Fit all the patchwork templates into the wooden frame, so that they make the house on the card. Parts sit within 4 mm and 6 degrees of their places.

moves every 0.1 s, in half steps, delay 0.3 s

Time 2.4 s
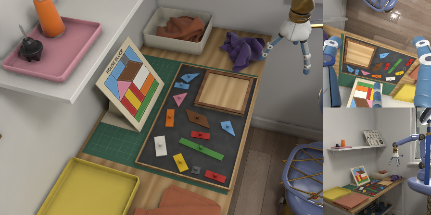C551 R588695451501600500448500415142t500418647i571541647m429541647e667611444

hold
B502503500
B506512500
B511524500
B516535500
B521544500
B524550500
B526554500
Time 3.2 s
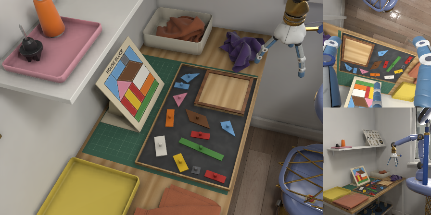C551 R579695445500600500448500415142t500418647i571541647m429541647e658611438

B527556500
B526554500
B524550500
B521543500
B516533500
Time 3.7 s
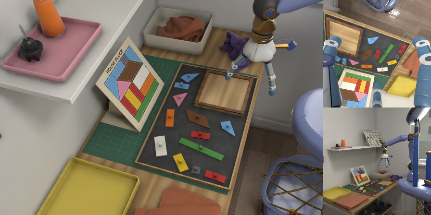C551 R552695428501600500448501415142t500418647i571541647m429541647e631611421

B511522500
B506511500
hold
hold
hold
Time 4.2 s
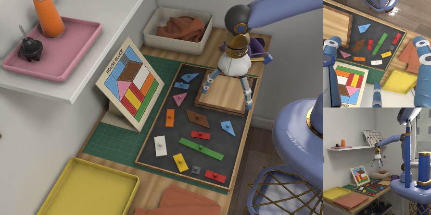C551 R537695418501600500448501415142t500418647i571541647m429541647e616611412

hold
hold
hold
hold
R498504499500498500500t500502500i499499500m501499500
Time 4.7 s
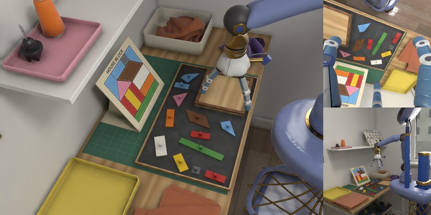C551 R537695419501600500448500415142t500418647i571541647m429541647e616611412

R497508501500496500500t500507500i494497500m506497500
R494516499500494500500t500512500i490494500m510494500
R492522499500492500500t500511500i490495500m510495500
R492528499500488500500t500509500i491495500m509495500
R492534499500484500500t500506500i491495500m509495500
R488538497500482500500t500505500i491494500m509494500
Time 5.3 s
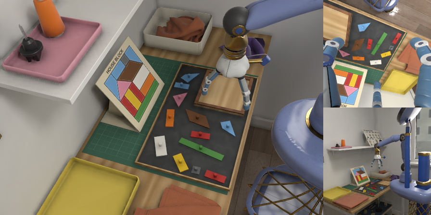C551 R536697419501600500451500413129t500428647i563536647m437536647e614611412

R486540498500482500500t500505500i491495500m509495500
R486544498500482500500t500506500i497498500m503498500
R486546498499480502500t500507500i497498500m503498500
R484546497499480502500t500508500i497498500m503498500
R484546497502480501500t500504500i489494499m511494499
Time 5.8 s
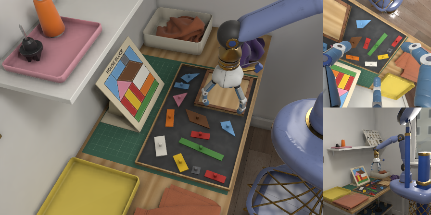C551 R533708418501600500465501406102t500438647i550529647m450529647e606612412

R486546498502482501500t500498500i499500500m501500500
R487544499499482502500t500501500i500500499m500500499
R488538502499482502500t500502500i503502500m497502500
R489534500499484502500
R490530498500488500500
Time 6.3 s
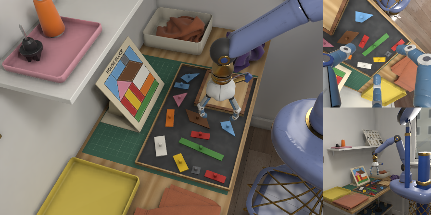C551 R528721417501600501483501401089t500444647i544526647m456526647e597615411

R492526499500490500500
R494518499499492502500
R496510498
R498504499500498500500
hold
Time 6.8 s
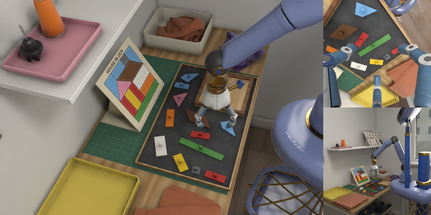C551 R525729417501600500496500400091t500446647i546527647m454527647e590617412

hold
hold
R500502500t500505500i495497500m505497500
R498506499500498500500t500511500i490494500m510494500
R496512498500494500500t500511500i490494500m510494500
R496516500500492500500t500512499i490494500m510494500
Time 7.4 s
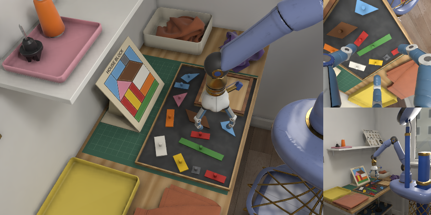C551 R525731417501600500498500400089t500447647i545526647m455526647e590617412

R494520499500490500500t500513499i490494500m510494500
R492526499500488500500t500513500i490494500m510494500
R489530500500486500500t500512500i489494500m511494500
R489532500502484501500t500503499i496497499m504497499
R489534500501482503500t500514495i482490493m518490493
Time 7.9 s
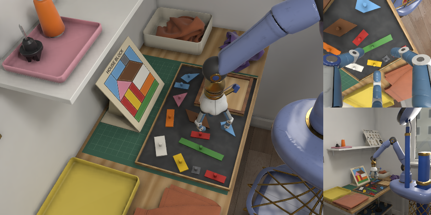C551 R523736416501600500506500400052t500467646i530517647m470517647e585619412

R488536497499482502500t500503500i497498500m503498500
R488538497500482500500t500506498i492495497m508495497
R487540499500482500500t500515494i481489490m519489490
R488538497500482500500t500500501i499499500m501499500
R488538497499482502500t500505498i493496497m507496497
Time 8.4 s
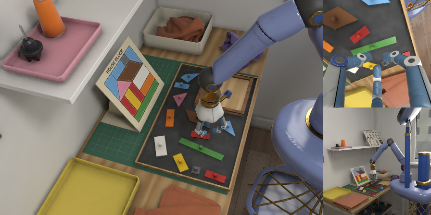C551 R520746416501600501523500403026t500478645i518510645m482510645e577624413

R490536498499484502500t500489505i514508507m486508507e472520499
R489534500500484500500
R490530498500486500500i510506505m490506505
R489528500499488502500
R492522499499488502500
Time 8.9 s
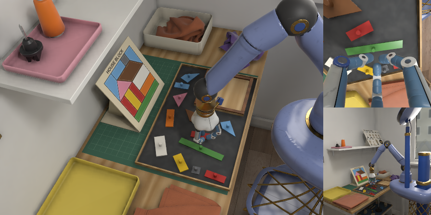C551 R517756415501600500538500408023t500479645i516509645m483509645e569630414

R494518499500490500500
R496512500502494501500
R497508501
R500504500500498500500
hold
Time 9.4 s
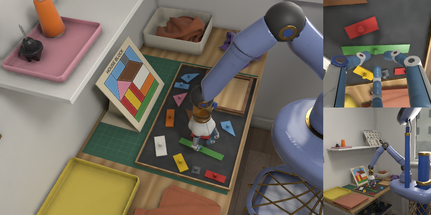C551 R514762415501600501547500412031t500476647i520512647m480512647e564634415

hold
hold
R500502500t500505500i496498500m504498500
R499506502t500508497i489494495m511494495
R499510502t500502500i498499500m502499500
R501516503t500505498i494496497m506496497
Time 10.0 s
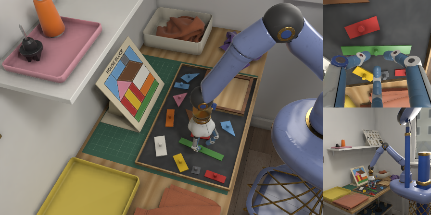C551 R514763415501600501548500412030t500477647i520511647m480511647e564635415

R502520501t500513495i485491492m515491492
R500520500t500501500i499500500m501500500
R499520502t500505498i493496497m507496497
R498518504t500492504i510506505m490506505
R499514502t500494503
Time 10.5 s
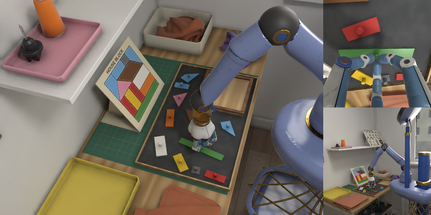C551 R514767415501600501548500412002t500489643i507504641m493504641e562637415

R499512502t500492504i510506505m490505505
Rt500497501i505503502
Ri501501501m499501501
hold
hold
